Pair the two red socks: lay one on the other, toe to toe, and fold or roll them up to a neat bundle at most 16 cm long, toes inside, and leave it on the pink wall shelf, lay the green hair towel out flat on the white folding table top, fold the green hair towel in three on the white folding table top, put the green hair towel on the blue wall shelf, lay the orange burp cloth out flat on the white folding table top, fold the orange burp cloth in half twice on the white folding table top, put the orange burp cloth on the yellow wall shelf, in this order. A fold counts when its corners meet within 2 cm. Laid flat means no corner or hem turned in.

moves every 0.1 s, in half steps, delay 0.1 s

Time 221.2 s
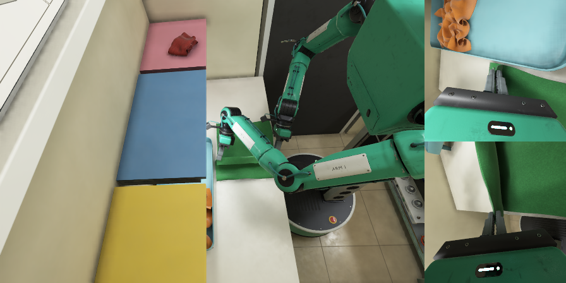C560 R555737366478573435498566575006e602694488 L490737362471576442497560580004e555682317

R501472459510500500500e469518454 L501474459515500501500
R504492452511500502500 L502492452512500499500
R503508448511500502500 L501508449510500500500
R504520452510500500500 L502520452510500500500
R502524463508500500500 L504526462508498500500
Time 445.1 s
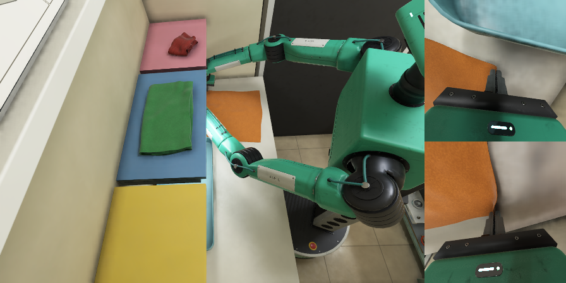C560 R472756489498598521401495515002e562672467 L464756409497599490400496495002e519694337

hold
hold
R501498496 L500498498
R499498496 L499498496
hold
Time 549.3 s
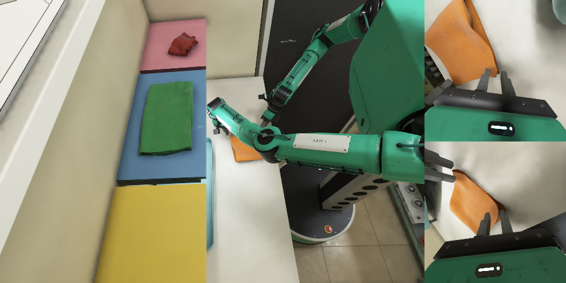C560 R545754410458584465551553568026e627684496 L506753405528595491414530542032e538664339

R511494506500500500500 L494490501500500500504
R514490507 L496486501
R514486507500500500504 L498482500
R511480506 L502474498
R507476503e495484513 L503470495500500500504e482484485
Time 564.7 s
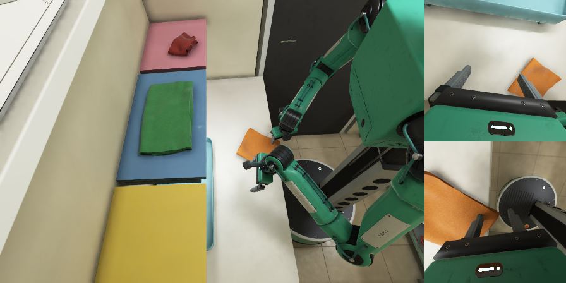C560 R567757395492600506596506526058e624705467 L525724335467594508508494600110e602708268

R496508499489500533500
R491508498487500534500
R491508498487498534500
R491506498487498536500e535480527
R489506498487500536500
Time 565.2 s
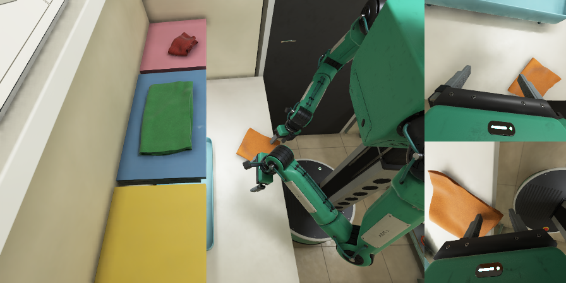C560 R565759394464593496590536525062e634701473 L525724335467594508508494600110e602708268

R487506497487500534505
R487508497489498533500
R485506495489498531496
R485504495490500529500
R487502497491500525500
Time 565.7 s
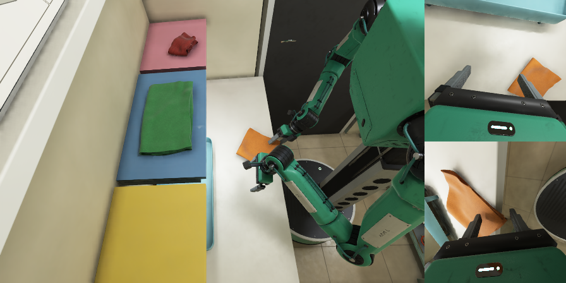C560 R561761393439578486576562520063e643698477 L525724335467594508508494600110e602708268

R495500497493500516500
hold
hold
R500498500
hold
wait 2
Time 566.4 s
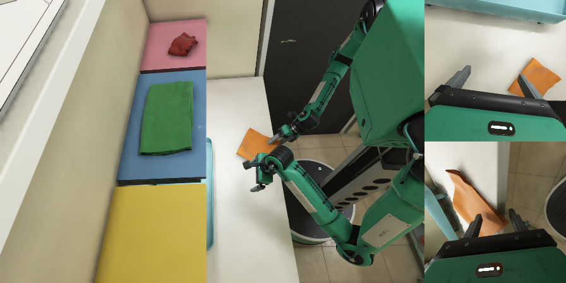C560 R559761393432572483570570517063e648698476 L525724335467594508508494600110e602708268

R502494500500500500493e491498506
R504490499500500500481
R506486501
R511484502500500500488
R511484504
R509484502500500500493
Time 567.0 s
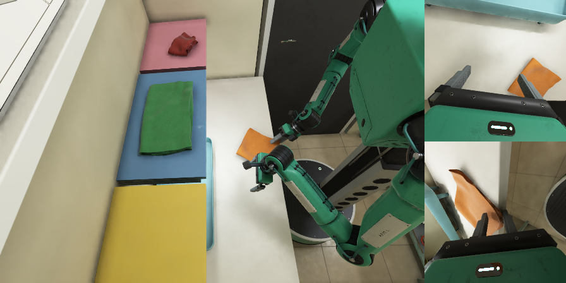C560 R560759393433572483570570517032e648697477 L525724335467594508508494600110e602708268

R508486500
R506488499500500500497
R504492499
hold
R502498500
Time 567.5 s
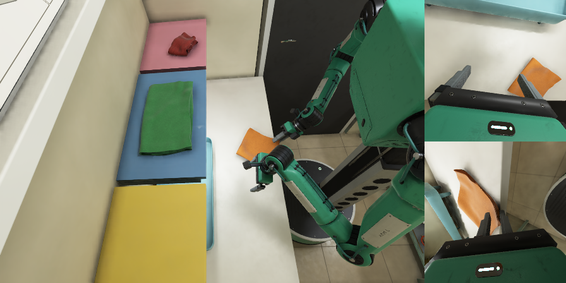C560 R562756394433572483570569517022e649696479 L525724335467594508508494600110e602708268

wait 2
R504500499500500502493
R506502501500500502487
R507504503
R507504503502500500495
R506504501
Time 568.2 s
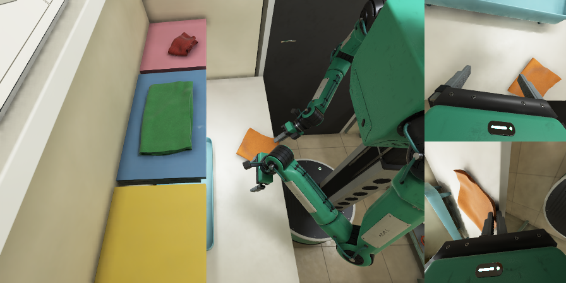C560 R562756394432571483569570517008e650696479 L525724335467594508508494600110e602708268

R508506500
R506506501500500498500
hold
hold
R504496499
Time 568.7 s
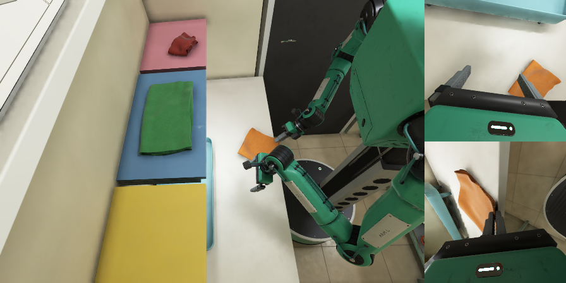C560 R563756394432571483569570517005e650696478 L525724335467594508508494600110e602708268

R500486500
R496476499
R492470500e482498510
R485462497501500496500
R481458496503500493500
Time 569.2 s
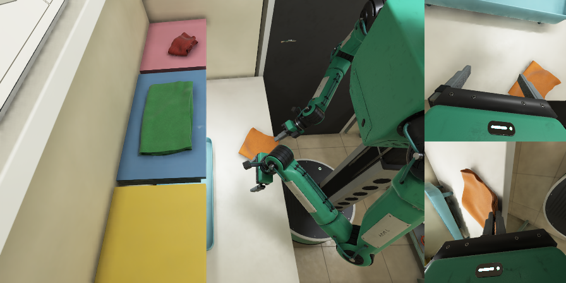C560 R562752394433572483570570517004e649695480 L525724335467594508508494600110e602708268

R474450492502500491500
R467446489504500491500
R461440488504500491500e442516486
R459440489504500491500
R474458492
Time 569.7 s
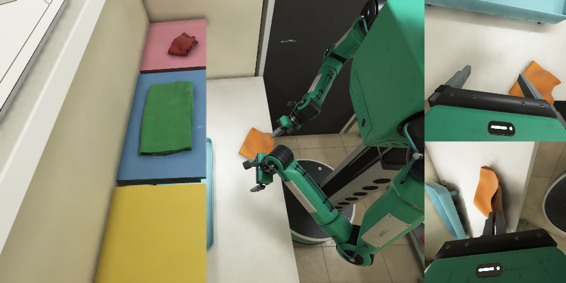C560 R554740392438577485575564519004e638698478 L525724335467594508508494600110e602708268

hold
hold
hold
hold
hold
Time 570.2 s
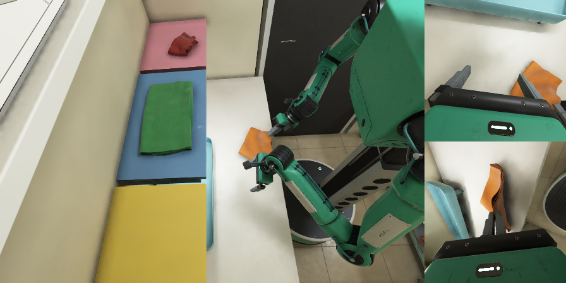C560 R551734391440579486576562520004e634699477 L525724335467594508508494600110e602708268

R498500500
R498500500
hold
hold
R477474499502502498500
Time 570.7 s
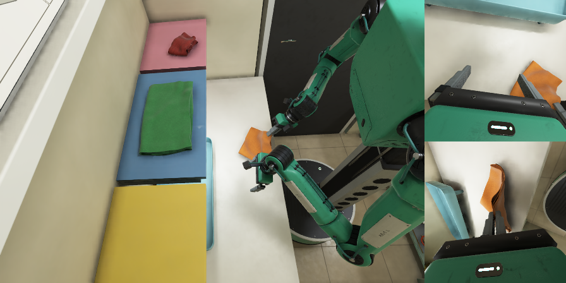C560 R550735391440579486576562520004e633699477 L525724335467594508508494600110e602708268

R452450498501502496500e441510484
R442436497503502493500
R444438496503502493500
R448436497503502493500e427506477
R453436500501502494500
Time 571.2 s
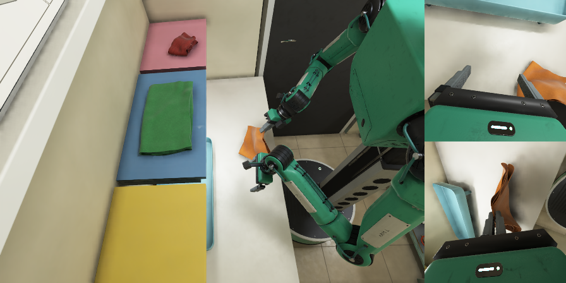C560 R539724391443581488579558520004e621702472 L525724335467594508508494600110e602708268

R455438502502502498500
R457440501500504500500
R458438503500506502500e438496481
R458438505500506502500
R461438507
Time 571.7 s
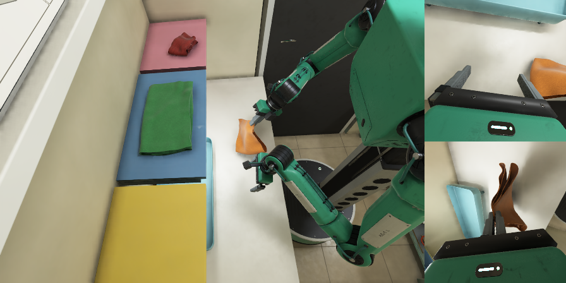C560 R527708391444582490580557518004e605702466 L525724335467594508508494600110e602708268

R465438508500504500500
R471438508500506502500
R475440506500506502500e449484485
R479440505499506506500
R483438506500506508500
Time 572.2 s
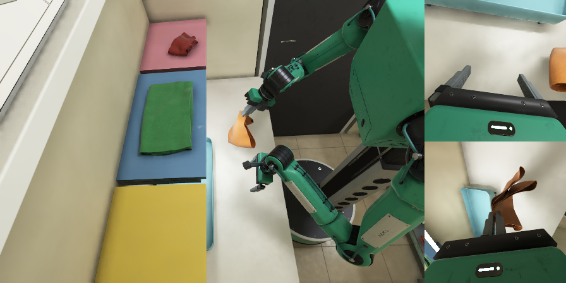C560 R518692392443582493580558514004e591699462 L525724335467594508508494600110e602708268

R489438505498506511500
R491438504498506511500e463486492
R493438504499508513500
R495442503500508510500
R498462502499504506500
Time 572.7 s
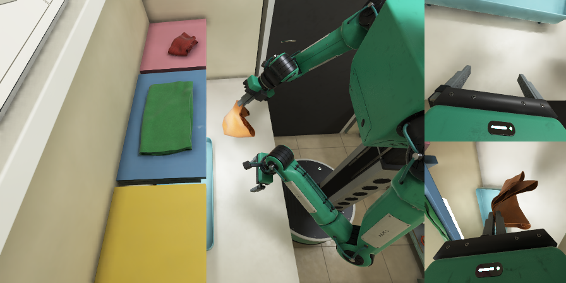C560 R514677394435576495576565509004e582695459 L525724335467594508508494600110e602708268

hold
hold
hold
hold
hold
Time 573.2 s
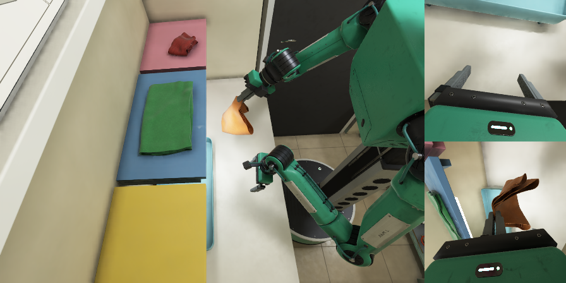C560 R514672394433574496574567508004e579695457 L525724335467594508508494600110e602708268

R504498499
hold
hold
hold
hold
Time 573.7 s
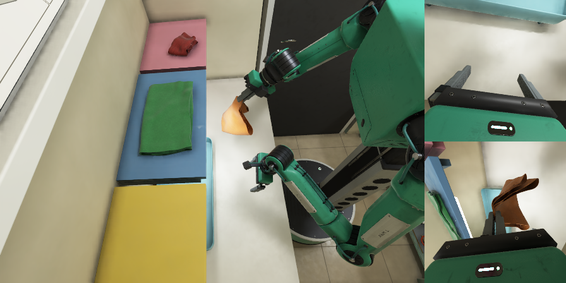C560 R514672394433574496574567508004e579695457 L525724335467594508508494600110e602708268

hold
hold
R504494499 L502494500
R504484499e499484504 L502484500e501488504
R502470502e501468504 L502470500e503470503
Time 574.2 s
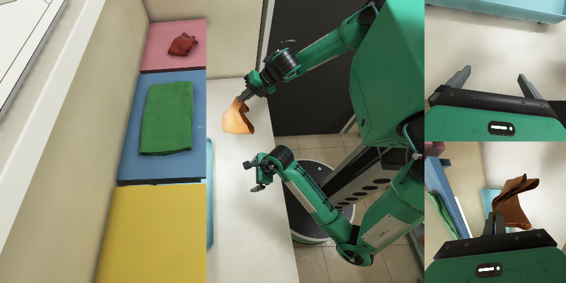C560 R514672394433574496574567508004e579695457 L525724335467594508508494600110e602708268

R502456502e500456502 L502458502e500458502
R504446501e495454497 L502448502e494456501
R502442500e491452496 L502442500e492456502
R500450500e495454497 L502448500e496456501
R502456500e500456500 L502456500e500456500
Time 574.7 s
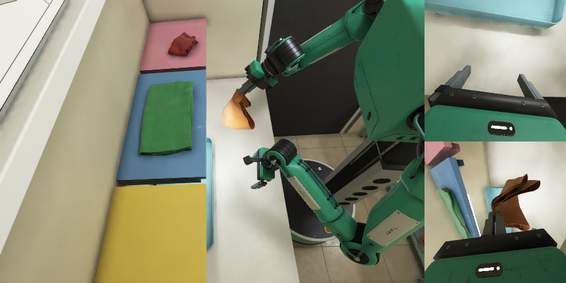C560 R514661394433574496574567508004e578684457 L525713335467594508508494600110e602699269

R504456499e500456502 L502456502e500456500
R504452501e500454500 L502454500e498456500
R502454502e500456500 L502454500e498456500
R502456500e500456500 L502456500e500456500
R502456500e500456502 L502456502e500456500
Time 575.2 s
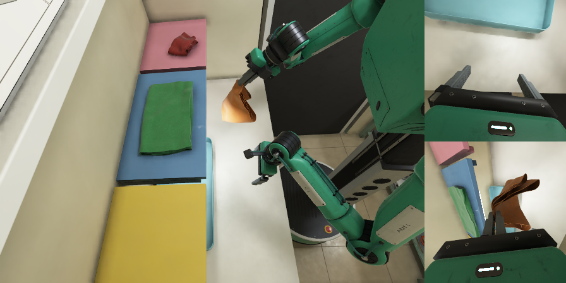C560 R514649394433574496574567508004e578673457 L525701335467594508508494600110e602687269

R502462500e505458503 L502462502e502456500
R502474502e510468506 L502474500e504464499
hold
hold
hold
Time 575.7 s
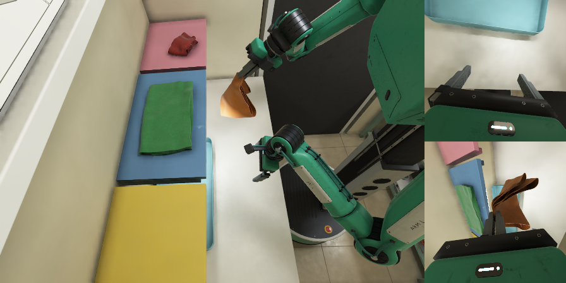C560 R514641394433574496574567508004e579664458 L525694335467594508508494600110e603678268

hold
hold
hold
L504498501
hold
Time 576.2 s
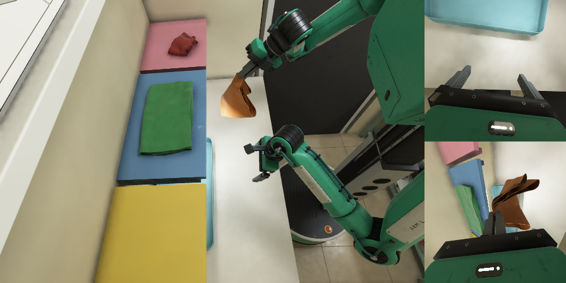C560 R514642394433574496574567508004e579664458 L525694335467594508508494600110e603678268

hold
hold
hold
hold
hold
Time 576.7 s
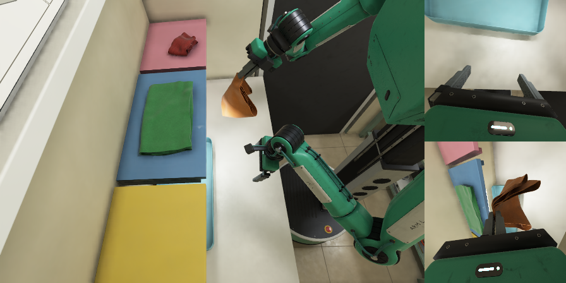C560 R514642394433574496574567508004e579664458 L525694335467594508508494600110e603678269

hold
hold
B500500501
B501501508
B502502520
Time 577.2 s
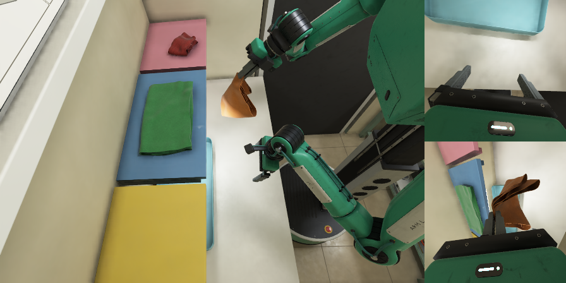C560 R514642394433574496574567508004e579664458 L525694335467594508507494600110e603678268

B503503533
R501498496 B503504546
B504505557
B505506566
B506507573
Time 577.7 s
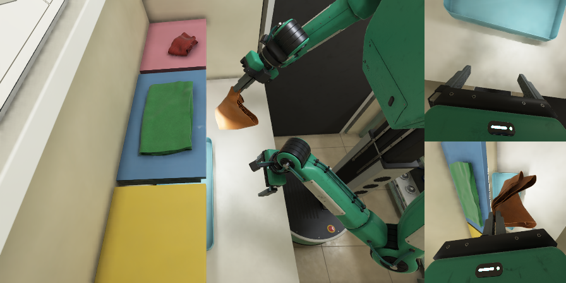C560 R509642376435574487572567517004e565664447 L528694319466594504494494600110e613678263

B506507578
B506507580
B506507579
R504498501500500502500 B506507575
B505506569
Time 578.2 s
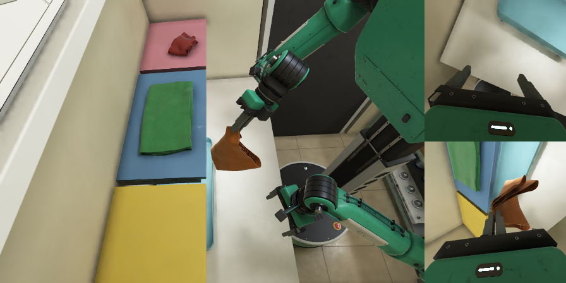C560 R506642336440574470565567536004e541664420 L540694286467594494467494594110e638678256

B505506561
B504505551
B503504539
B502502526
B501501512
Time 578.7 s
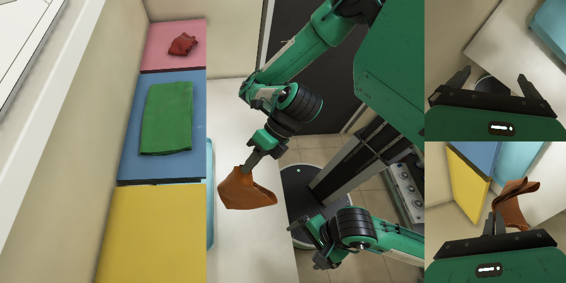C560 R512642306447574459556567549004e528664396 L555694265468594488449494586110e657678255

hold
hold
hold
hold
hold
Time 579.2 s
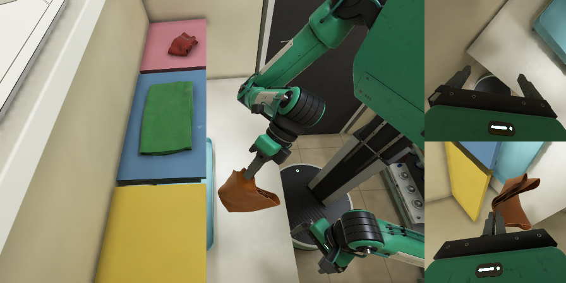C560 R513642304448574457555567550004e527664393 L557694263469594487447494585110e659678255

hold
hold
hold
hold
hold
